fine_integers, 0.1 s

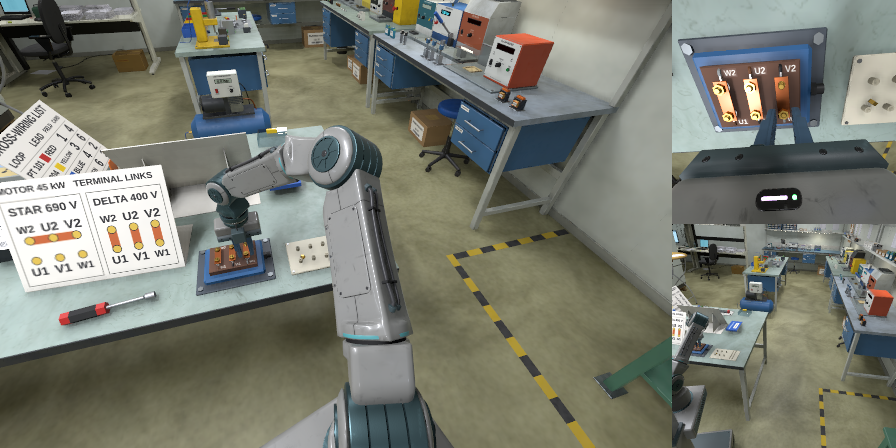R 631 28 73, 0 0 -100, -25 -97 0, 21. Base. Camera -5 108 722, 63 -38 -68, -51 -86 0
63105,2768,7332,31151,-3883,-17,2109,0,0,0

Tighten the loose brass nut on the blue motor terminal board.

63076,2865,7315,31344,-1582,12,1216,3,0,3
